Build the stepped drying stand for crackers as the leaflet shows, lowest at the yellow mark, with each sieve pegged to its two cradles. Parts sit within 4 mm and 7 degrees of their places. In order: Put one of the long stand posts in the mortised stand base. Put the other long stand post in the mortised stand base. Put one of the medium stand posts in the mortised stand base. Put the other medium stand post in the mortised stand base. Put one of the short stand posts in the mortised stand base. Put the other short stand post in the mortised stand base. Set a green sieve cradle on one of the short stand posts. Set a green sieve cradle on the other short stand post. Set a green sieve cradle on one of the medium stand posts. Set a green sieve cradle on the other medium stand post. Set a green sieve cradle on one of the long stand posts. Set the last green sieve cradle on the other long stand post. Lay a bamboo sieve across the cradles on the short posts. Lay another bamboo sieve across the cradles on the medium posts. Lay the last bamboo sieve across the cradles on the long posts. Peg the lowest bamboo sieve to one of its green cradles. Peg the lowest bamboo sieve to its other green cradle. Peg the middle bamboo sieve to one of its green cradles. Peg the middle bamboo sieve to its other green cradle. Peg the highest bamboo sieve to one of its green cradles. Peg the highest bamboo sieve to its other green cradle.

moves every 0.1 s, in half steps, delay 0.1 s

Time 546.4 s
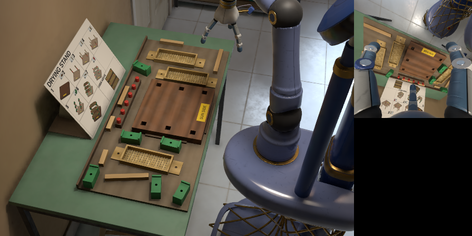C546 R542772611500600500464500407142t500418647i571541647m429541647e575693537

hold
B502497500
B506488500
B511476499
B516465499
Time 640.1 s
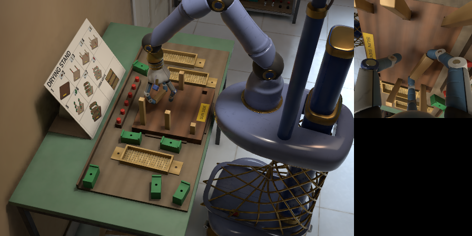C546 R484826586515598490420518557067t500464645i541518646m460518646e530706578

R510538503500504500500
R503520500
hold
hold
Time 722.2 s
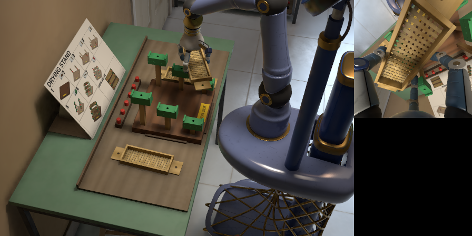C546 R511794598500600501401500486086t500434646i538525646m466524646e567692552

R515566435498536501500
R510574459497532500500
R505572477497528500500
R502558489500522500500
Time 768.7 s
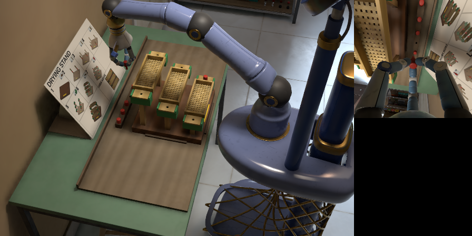C546 R449792601510599502421507561012t500487646i513507646m488507646e516728569

R571448445498472501500
R581466438498472501500
R587480436497472500500
R587492436497472500500
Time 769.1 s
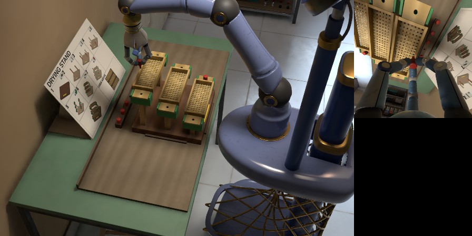C546 R464782589508600503409506542012t500487646i513507646m488507646e533707562

R588498438499472498500
R587500436499472498500
R587502436497472500500
R588510438497472500500
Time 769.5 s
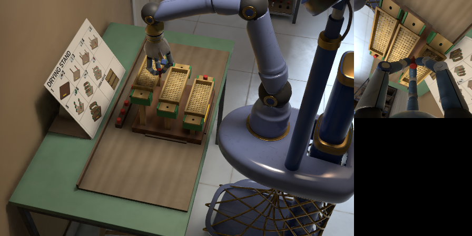C546 R483781575506600504402505521012t500487646i513507646m487507646e553695552

R586520439499472498500
R580534441499472498500
R574548445497472500500
R564566452498472501500
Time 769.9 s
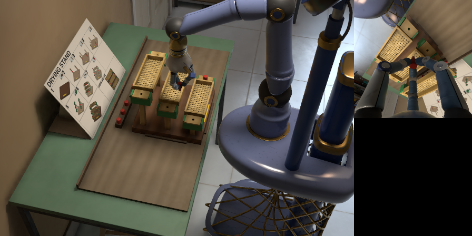C546 R501787561504600505400505499012t500487646i513507646m487507646e570691543

R551580461500474500500
R534582476499476498500
R518576487499478498500
R508560494500484500500
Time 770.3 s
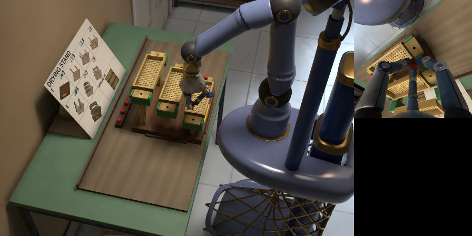C546 R511804554503600506402504480012t500487646i513507646m487507646e574690541

R505542497500490503500
R502522499498494501500t500510495i485492491m515493491
R500506500500498500500
Rt500507497i489494494m511495495
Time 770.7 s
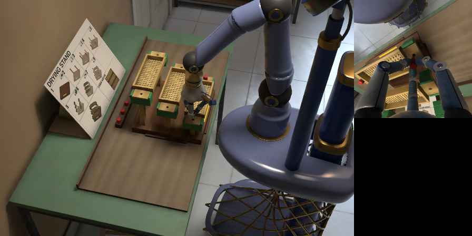C546 R512812553503600506404504473012t500487646i513507646m487507646e568691543

hold
R500498500
hold
hold
hold
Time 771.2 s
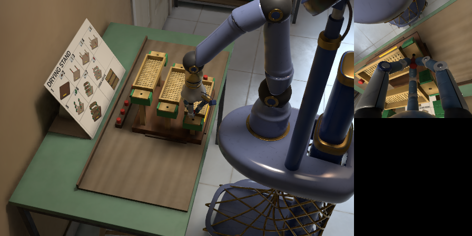C546 R512811553502600506404504473013t500486646i513507646m487507647e568691543

R500502500498500501500
R501504502
R503506500497500502500
R502506499495500503500
R500506500
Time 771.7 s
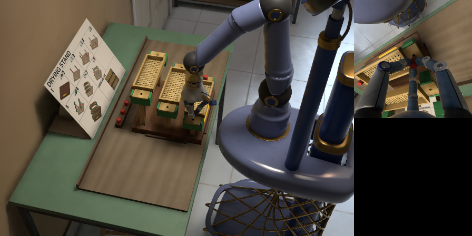C546 R512812553502600504404503473013t500486646i513507646m487507647e568691543

R501508502
R500510500
R500512500
R500512500
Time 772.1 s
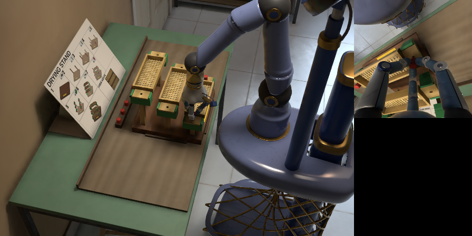C546 R512814553501600503404501473013t500486646i513507646m487507647e567691544

R500510500
R500510500
R500510500
R500510500
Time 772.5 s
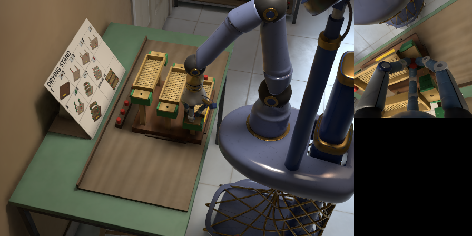C546 R512817553501600503404501473013t500486646i513507646m487507647e564692545

R500510500
R500508500
hold
Rt500508496i488494493m513495493
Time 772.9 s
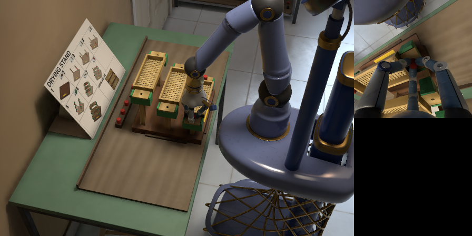C546 R512819553500600503404501473013t500486646i513507646m487507646e563692545

Rt500509496i486493492m514494492
Rt500510495i485492491m516493491
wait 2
R500500500t500505498i492496496m508497496
Rt500500501i500500501m501500500
Rt500499500i501500500m499500500
Rt500498500i501501500m499501500
Rt500498499i501501499m498501500
Rt500498499i502501499
Rm498501500
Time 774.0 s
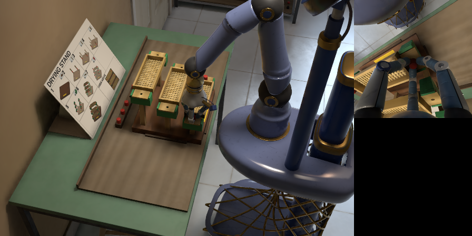C546 R512819553500600503404501473017t500484647i515508646m486508647e563692545

Rt500498500i501501500
R500494500m499501500
R500472500i500500501
R497448502500504500500i500500501
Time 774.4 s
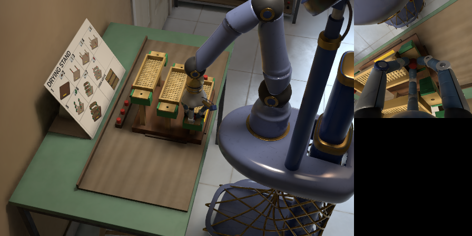C546 R512818553500600503404501473021t500482646i516509646m484509647e563692545

R485426503501512502500
R470414506503520500500t500498500i502501500m498501500
R451418510503524500500
R430428515504524502500
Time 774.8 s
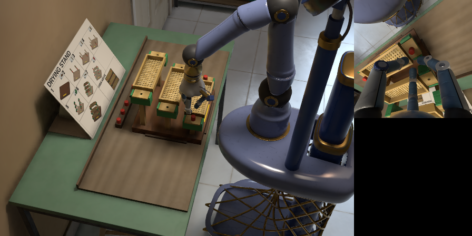C546 R509803554500600504402501481022t500481646i517509646m484509647e573690541

R414444517504524502500m499501500
R407456517504524502500
R402468521502524503500
R397476521502524503500
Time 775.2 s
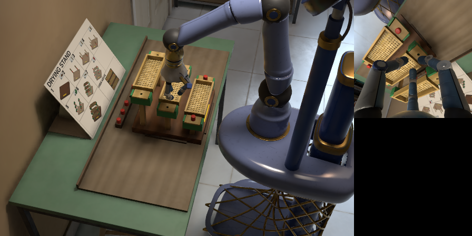C546 R491790558500600507400500499025t500480646i518510646m482510647e565691544

R397482521502526503500
R397486521503526505500
R395492521503524505500
R396498522503524505500
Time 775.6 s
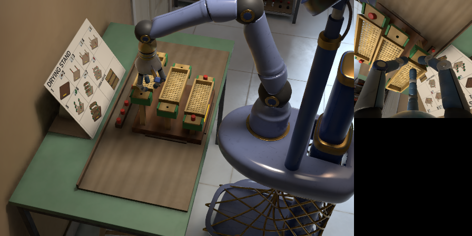C546 R469785562500600509402498518026t500480646i518510646m482511647e547697550

R397512521505524507500
R401526519505524507500
R412550518505524507500
R427572515503524505500
